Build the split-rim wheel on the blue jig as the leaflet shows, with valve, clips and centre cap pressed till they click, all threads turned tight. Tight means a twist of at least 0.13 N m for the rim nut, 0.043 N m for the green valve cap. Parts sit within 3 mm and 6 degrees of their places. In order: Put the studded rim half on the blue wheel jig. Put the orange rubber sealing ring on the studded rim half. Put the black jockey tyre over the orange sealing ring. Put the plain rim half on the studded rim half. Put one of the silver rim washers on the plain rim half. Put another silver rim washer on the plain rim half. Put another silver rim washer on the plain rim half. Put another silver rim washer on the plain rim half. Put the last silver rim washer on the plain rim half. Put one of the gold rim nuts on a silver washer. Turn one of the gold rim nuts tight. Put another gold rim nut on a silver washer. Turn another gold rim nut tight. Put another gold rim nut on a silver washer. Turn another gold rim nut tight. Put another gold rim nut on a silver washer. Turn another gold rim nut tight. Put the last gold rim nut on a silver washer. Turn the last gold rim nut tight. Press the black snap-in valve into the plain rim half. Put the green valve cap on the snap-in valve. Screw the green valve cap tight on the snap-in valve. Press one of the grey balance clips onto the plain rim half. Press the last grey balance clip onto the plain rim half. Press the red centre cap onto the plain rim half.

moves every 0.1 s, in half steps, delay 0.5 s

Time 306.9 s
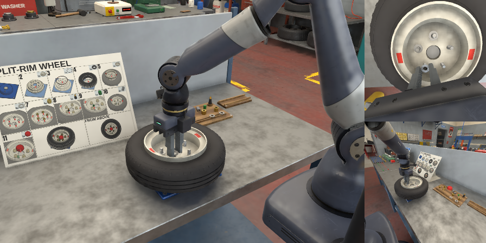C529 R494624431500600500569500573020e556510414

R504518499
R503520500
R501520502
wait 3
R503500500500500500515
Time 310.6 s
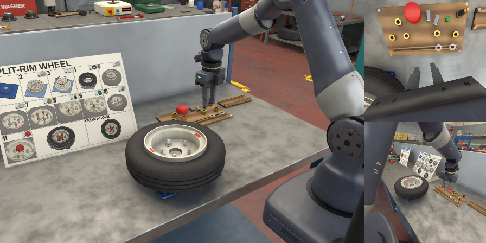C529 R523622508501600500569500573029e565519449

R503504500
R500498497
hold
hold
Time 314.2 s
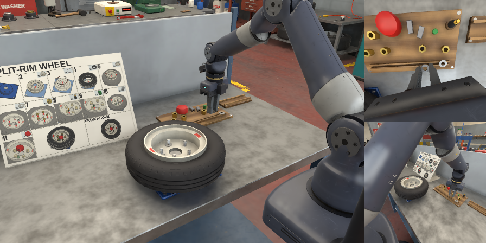C529 R527634518500600500569500573021e564528460

R473476398
R471484399
R472490401
R474494399
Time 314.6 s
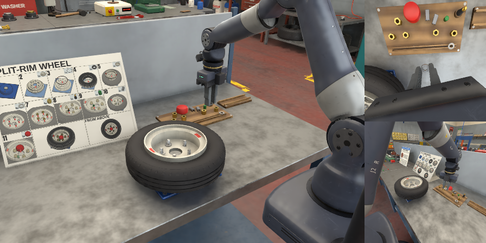C529 R523620503500600501569499573021e566517447

R474496396
R473498395
R477502400
R480506407
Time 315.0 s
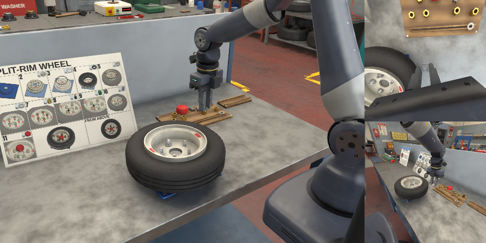C529 R517615481500600501569499573021e567510433

R480510414
R480516420
R484518442
R491516464
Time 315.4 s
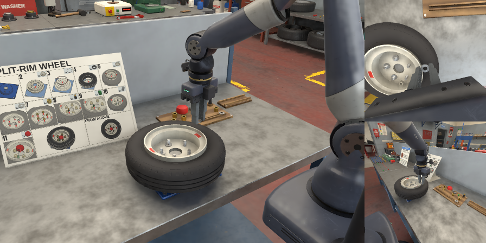C529 R510615458501600501569499573021e568506422

R498510484
hold
hold
hold
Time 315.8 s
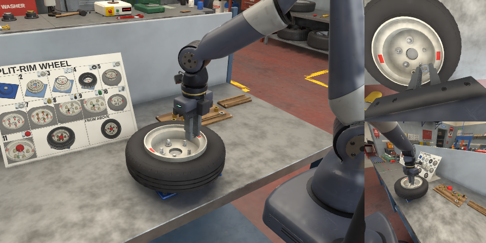C529 R506618440501600501569499573021e567505415

hold
hold
R501500502
hold
hold
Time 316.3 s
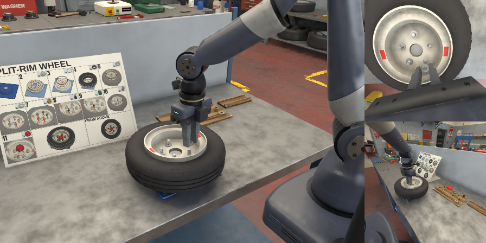C529 R505619437500600500569500573021e565505414

hold
hold
R503498500
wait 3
R503508500
R502518499
R500520500
R501516502
R501510502
hold
